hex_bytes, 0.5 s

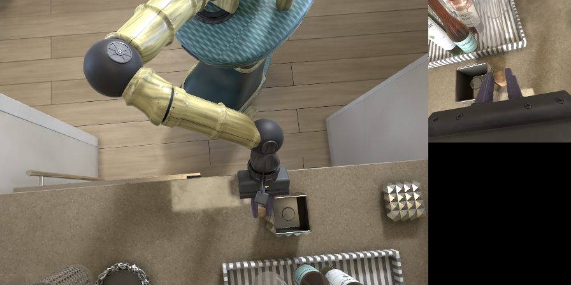R 117 798 -48, 7 71 -70, -100 0 -9, 22. Camera 1916, 0 99 15, 100 0 0

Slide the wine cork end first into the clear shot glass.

8384BF8B3800800800DE0
